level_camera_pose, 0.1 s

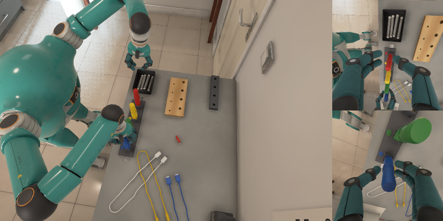R -160 834 296, 0 100 0, 95 0 30, 30, tips 0 -24 146, 12 23 147, -12 23 146. L -110 725 597, -13 99 2, 98 13 -15, 24, tips 0 21 145, 12 -20 146, -12 -20 146. Base. Camera 948, 1 89 47, 100 -2 0
R460708324500600500595500530030t500500500i500500500m500500500 L473681399487599502598513485024t500500500i500500500m500500500 B500500500

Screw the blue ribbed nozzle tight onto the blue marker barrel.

R460708324500600500571500570031
